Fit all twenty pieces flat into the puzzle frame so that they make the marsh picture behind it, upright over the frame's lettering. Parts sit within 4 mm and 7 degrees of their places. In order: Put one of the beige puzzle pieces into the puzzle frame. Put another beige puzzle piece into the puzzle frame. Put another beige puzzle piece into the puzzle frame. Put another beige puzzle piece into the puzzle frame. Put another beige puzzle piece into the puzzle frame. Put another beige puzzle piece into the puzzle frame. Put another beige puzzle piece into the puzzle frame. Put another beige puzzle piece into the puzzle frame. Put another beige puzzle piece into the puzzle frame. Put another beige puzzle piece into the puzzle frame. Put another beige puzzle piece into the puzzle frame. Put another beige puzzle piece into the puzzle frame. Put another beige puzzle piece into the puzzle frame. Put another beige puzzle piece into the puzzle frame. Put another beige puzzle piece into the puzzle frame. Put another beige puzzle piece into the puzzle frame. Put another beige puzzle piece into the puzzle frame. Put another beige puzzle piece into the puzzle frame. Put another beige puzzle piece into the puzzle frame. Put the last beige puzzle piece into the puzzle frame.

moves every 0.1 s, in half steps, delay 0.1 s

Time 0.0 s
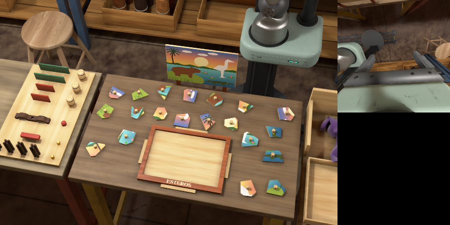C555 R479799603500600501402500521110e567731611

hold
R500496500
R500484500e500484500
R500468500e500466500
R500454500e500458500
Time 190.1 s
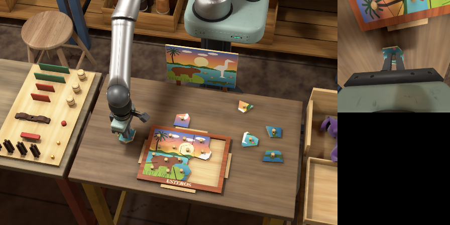C555 R442866488499600500470500405011e457764565

R519466491500512500500e509484499
R533478483500520500500
R543490479500528500500
R550498473500534500500
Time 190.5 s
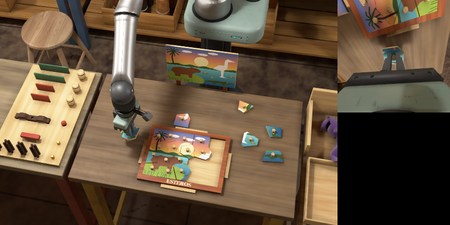C555 R447860485499600500459500409011e460760565

R550500473501536498500
R551496471501536498500
R550496473500536500500
R554500470500536500500
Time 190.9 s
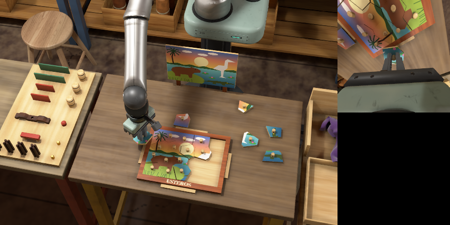C555 R459860480500600501436500423011e466758559

R554502470500536500500
R553500472500536500500
R553498472500536500500
R551498471500536500500
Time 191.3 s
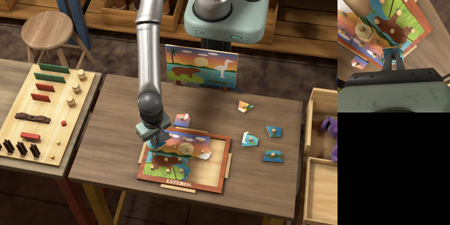C555 R471860474500600501417500444011e474757553

R552498470500536500500e530506474
R554498469500536500500
R554502470500536500500
R553502472500534500500
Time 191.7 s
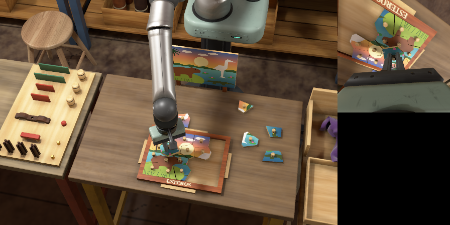C555 R483859467500600501405500469011e482758547

R553500472500536500500
R555498473500536500500
R556498474500536500500
R555498473498534499500
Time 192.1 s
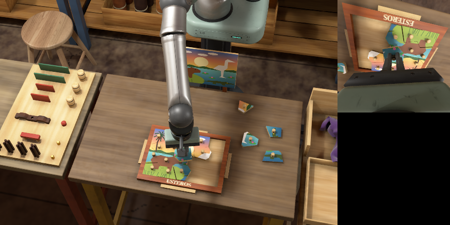C555 R495859461500600501400500496011e491760542

R547504476498530499500
R538512481500526500500
R523520486500518500500
R512526492500508500500
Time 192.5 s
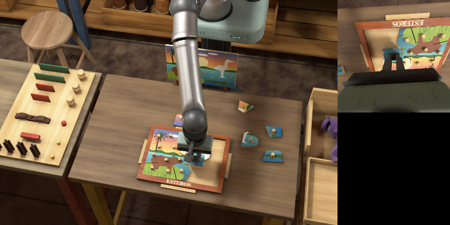C555 R504860457500600500401500517011e498762538

R504524495
R502520496
R500512500
hold
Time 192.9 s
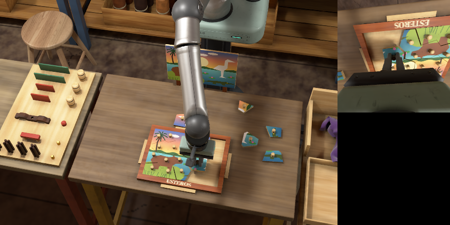C555 R506865455500600500402500520011e500766536

hold
R500500500500502500500
hold
hold
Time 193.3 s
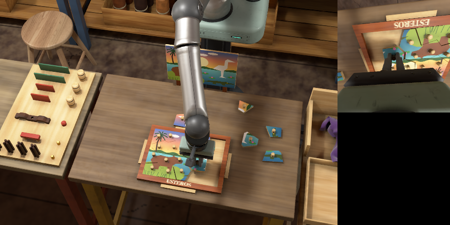C555 R506866455500600500402500521011e500766536

hold
R500502500
R499506502
R499508502502498501500
R499510502
R500510500500500500500
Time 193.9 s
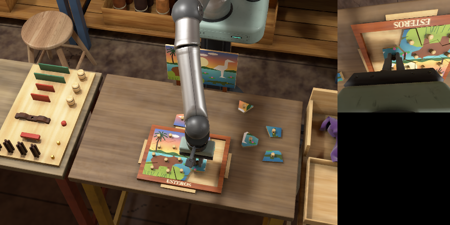C555 R506867456500600501402500521011e500767535

R497506501
R497504503
R496502505
R494500504
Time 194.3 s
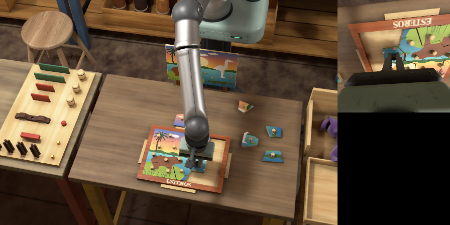C555 R506869456500600501402500521011e500767535

R494498504
hold
hold
hold
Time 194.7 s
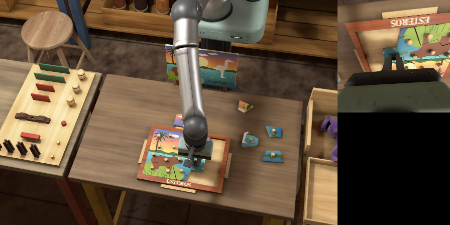C555 R505869457500600501402500521011e499766536

hold
hold
hold
R500500500500500500517
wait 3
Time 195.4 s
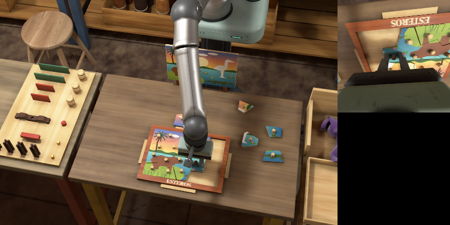C555 R505869457500600501402500521028e499766536

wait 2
R500496500
R499492502
R499482502
R500472500500498500500
R508466501500494500500
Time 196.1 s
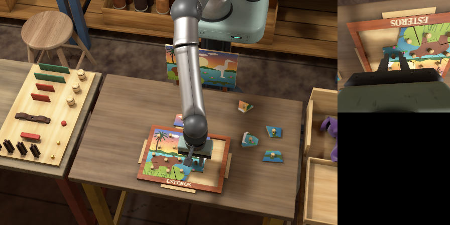C555 R504867457500600501402500521028e499765536

R519468501500488500500e499484508
R533478503500480500500
R544490503500472500500
R552496505500466500500
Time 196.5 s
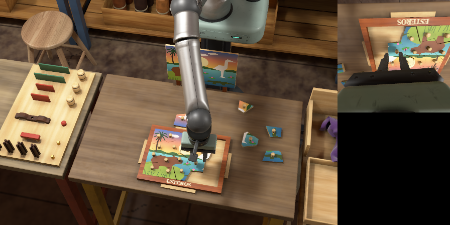C555 R508860457500600501401500511028e499761538

R556500506500464500500
R556502506500464500500
R558504507500464500500
R558504507500464500500
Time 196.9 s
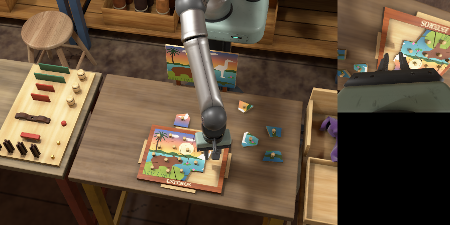C555 R520860459500600501401500485028e503760538

R556502506500464500500
R558502507500464500500
R559502505502464501500
R557502504500464500500
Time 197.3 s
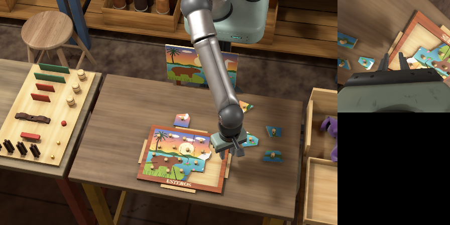C555 R533861461500600500409500458028e508760537

R559502505501464498500
R558502507500464500500
R559502505500464500500
R559500503500464500500
